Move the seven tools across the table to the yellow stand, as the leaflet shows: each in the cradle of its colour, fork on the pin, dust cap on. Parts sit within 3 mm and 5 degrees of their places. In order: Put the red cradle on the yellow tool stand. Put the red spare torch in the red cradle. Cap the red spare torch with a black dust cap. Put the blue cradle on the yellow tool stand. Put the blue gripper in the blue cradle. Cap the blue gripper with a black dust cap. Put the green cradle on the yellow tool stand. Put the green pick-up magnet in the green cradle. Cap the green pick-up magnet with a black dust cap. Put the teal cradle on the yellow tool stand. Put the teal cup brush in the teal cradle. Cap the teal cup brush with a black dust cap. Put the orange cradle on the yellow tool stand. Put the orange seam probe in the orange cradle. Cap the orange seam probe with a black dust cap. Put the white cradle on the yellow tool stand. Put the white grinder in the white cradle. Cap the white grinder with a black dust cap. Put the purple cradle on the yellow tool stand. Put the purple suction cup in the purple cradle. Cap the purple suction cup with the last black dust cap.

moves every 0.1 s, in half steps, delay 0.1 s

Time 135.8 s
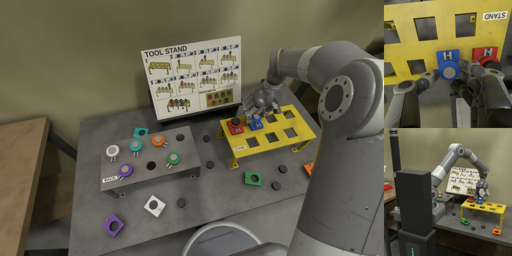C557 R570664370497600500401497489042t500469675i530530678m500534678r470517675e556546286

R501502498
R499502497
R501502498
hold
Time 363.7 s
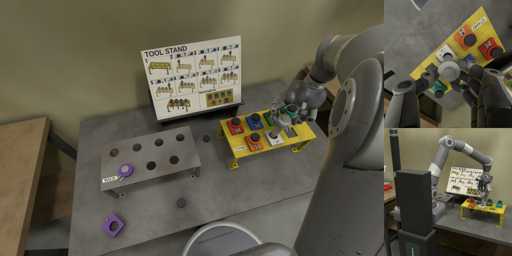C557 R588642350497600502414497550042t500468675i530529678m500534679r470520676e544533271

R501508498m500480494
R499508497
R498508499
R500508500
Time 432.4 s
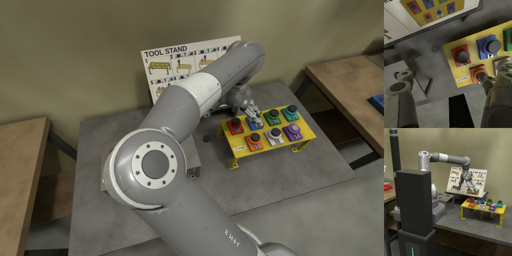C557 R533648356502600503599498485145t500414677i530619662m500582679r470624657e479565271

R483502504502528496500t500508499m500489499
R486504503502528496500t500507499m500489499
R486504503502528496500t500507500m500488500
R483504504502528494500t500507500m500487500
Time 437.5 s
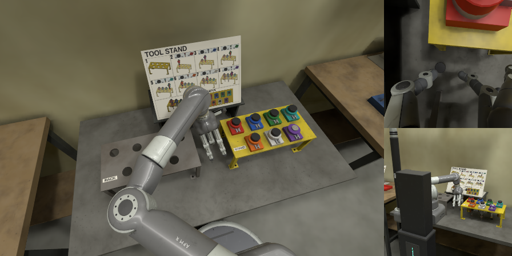C557 R517689359523597505528498404047t500464676i530625657m500534678r470622659e459627266

R500512500
R500512500
R500510500
R502510501
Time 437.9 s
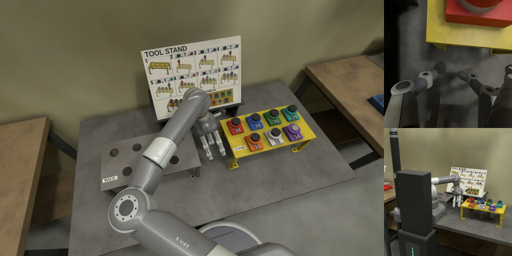C557 R517691360523597505528498404047t500464676i530625657m500534678r470622659e459629266

R501510503
R501510503
R501510503
R501510503
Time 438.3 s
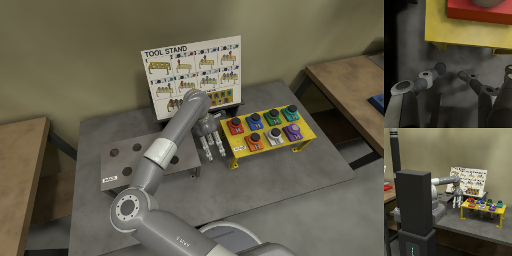C557 R517693360523597505528498404047t500464676i530625657m500534678r470622659e460630267

R501510503
R501510503
R500508504
R499508506
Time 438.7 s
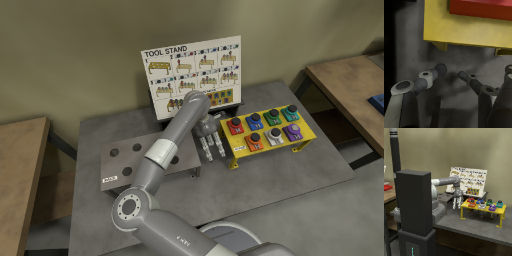C557 R517695360523597505528498404047t500464676i530625657m500534678r470622659e460631267

R498510506
R498510506e504514502
R498508506
R499508506
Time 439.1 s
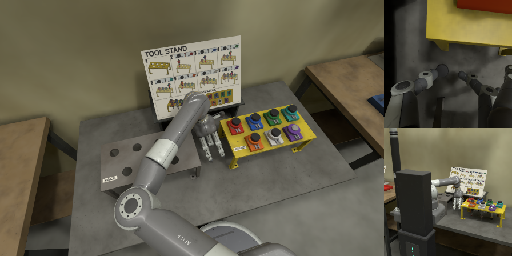C557 R517698362523597505528498404047t500464676i530625657m500534678r470622659e461633268

R499508508
R497506507
R498506506
R499506506
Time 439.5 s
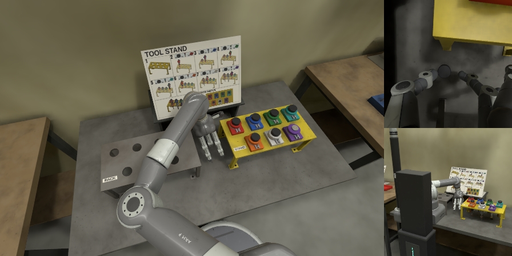C557 R516699363523597505528498404047t500464676i530625657m500534678r470622659e462635269

R501504507
R500502504
hold
hold
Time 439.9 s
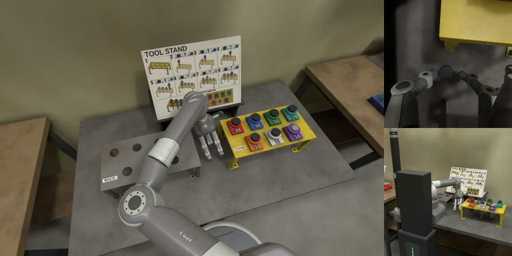C557 R517701365523597505528498404047t500464676i530625657m500534678r470622659e463635270

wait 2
R499502502
R497506501
R497508503
R497508503
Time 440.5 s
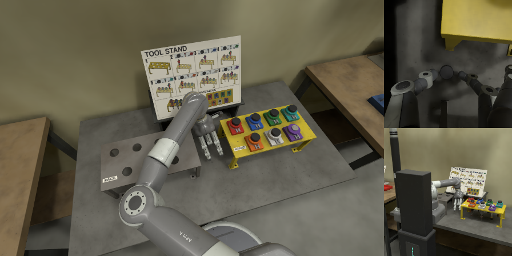C557 R516701365523597505528498404047t500464676i530625657m500534678r470622659e463636270

R499508502
R499510502
R500510500
R500508500
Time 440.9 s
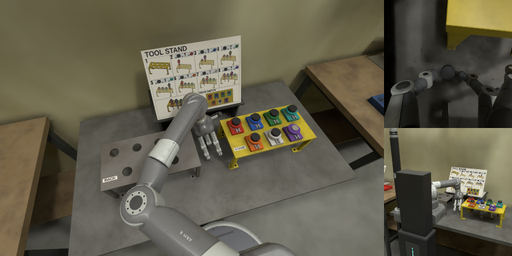C557 R516703366523597505528498404047t500464676i530625657m500534678r470622659e463637270

R500506500
R500504500
R500504500
R500504500
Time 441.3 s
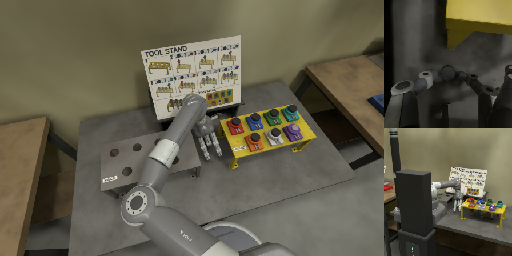C557 R516705365523597505528498404047t500464676i530625657m500534678r470622659e463638270

R500504500
hold
R500504500
hold
R500500500
hold
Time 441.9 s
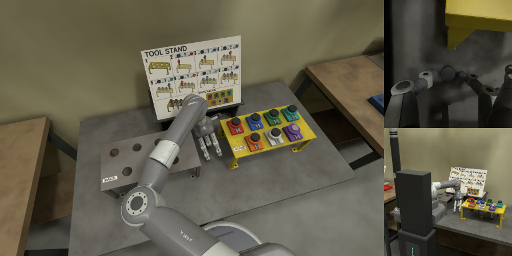C557 R516705366523597505528498404047t500464676i530625657m500534678r470622659e463638270

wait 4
Rt500506500m500494500r500502498
Rt500505500m500496500
Rt500504499i500498502m500494499r500501499
Rt500507498i500494505m500490497r500498501
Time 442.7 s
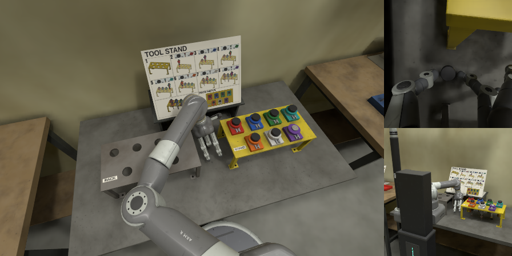C557 R516705366523597505528498404041t500467676i530625657m500531678r470622660e463638270

Rt500510497i500493506m500486496r500494505
Ri500492506r500493506
Ri500492506r500494504
Ri500492506r500495504
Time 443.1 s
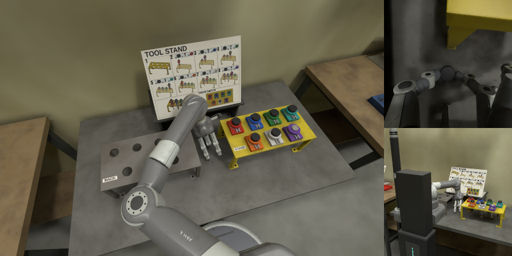C557 R516705366523597505528498404032t500470675i530618662m500526677r470615666e463638270

Ri500492505r500495503
Ri500492505r500493504
Ri500492505r500495503
R500498500i500492505r500494503
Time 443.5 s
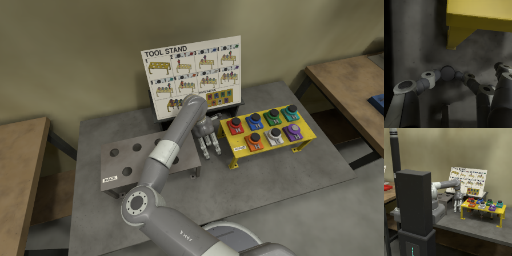C557 R516705366523597505528498404032t500470675i530608669m500526677r470607670e463638270

R500494500i500492505r500494503
R500490500i500491504
R502488501i500494503r500495502
R503490499i500496502r500495502
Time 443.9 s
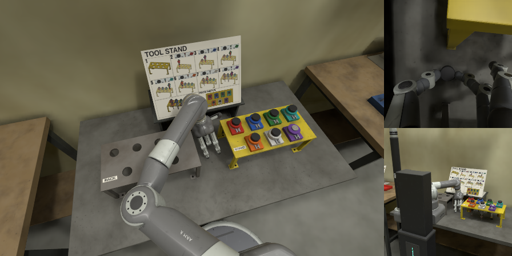C557 R516704366523597505528498404032t500470675i530601674m500526677r470601673e463637270

hold
R500498500
hold
hold
R503492497
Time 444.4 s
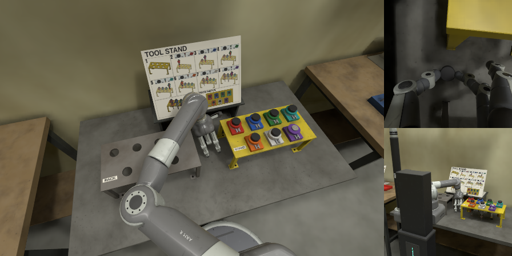C557 R516703366523597505528498404032t500470675i530595676m500526677r470596676e463636270

R505482493
R506476487
R505474483
R505472483498500499500
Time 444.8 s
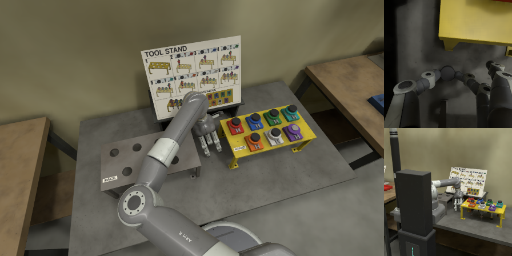C557 R517699364523597505528498404032t500470675i530595676m500526677r470596676e462634269

R504466485
R500458489
R499450491e493472495
R501434494
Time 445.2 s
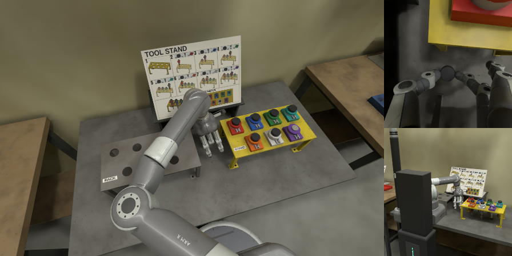C557 R517692361523597504528498404032t500471675i530595676m500526677r470596676e460628267

R503418493
R502406494
R503402497e503434503
R508402497
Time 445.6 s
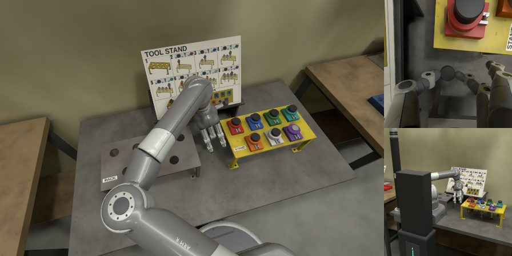C557 R518677359523597505528498404032t500471675i530595676m500526677r470596676e459616267

R517406496
R537420494
R561438494
R582464496e525470528
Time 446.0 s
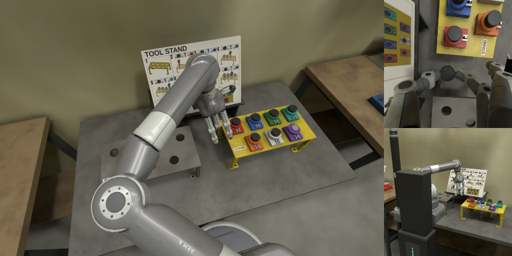C557 R520655358523597505528498404032t500471675i530595676m500526677r470596676e461602268

R592486498
R595498497
R596500494
R599500493
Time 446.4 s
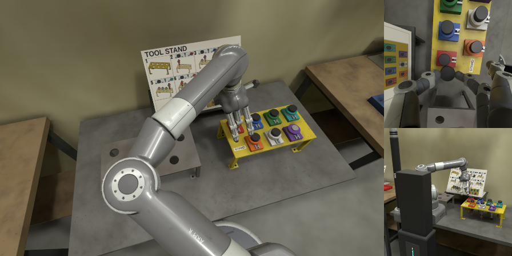C557 R542649357523597504528497404032t500471675i530595676m500526677r470596676e467596275

R598502494
R596502494e543494542
R594500495
R594498495
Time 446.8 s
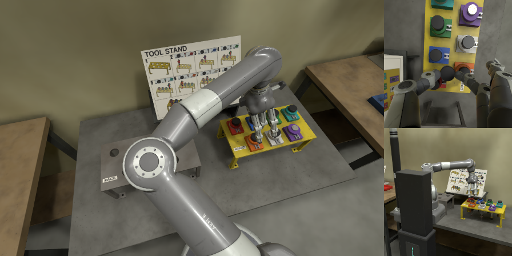C557 R564649356523597504528497404032t500471675i530595676m500526677r470596676e477592285

R595498493
R596500495
R595500497e560494543
R596498494
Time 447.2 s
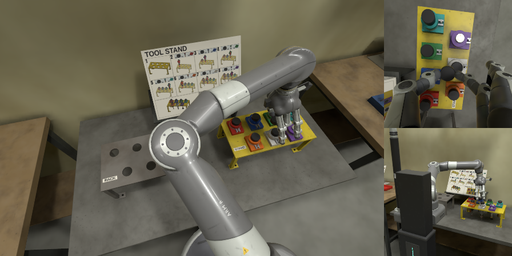C557 R582649355523597504528497404032t500471675i530595676m500526677r470596676e489589294

R595502493
R575516493500500500500
R551528498
R526534500
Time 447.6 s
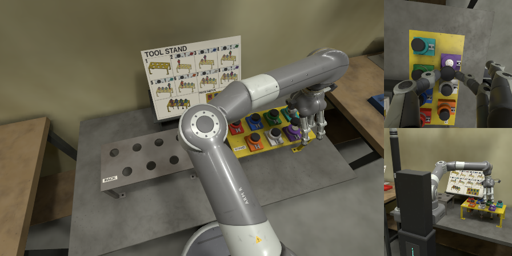C557 R605651353522597503528497404032t500471675i530595676m500526677r470596676e503588303

R507534499e497528507
R501520498
hold
hold
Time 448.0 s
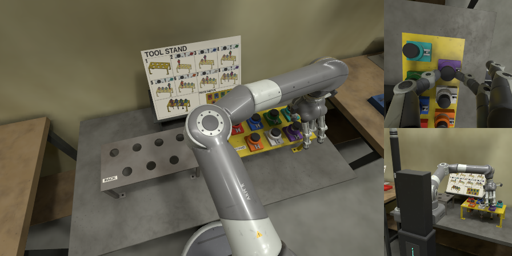C557 R609657354523597503528497404032t500471675i530595676m500526677r470596676e505592305

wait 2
R499502502501500498500
R499504502
R499504502
R500504500503500499500
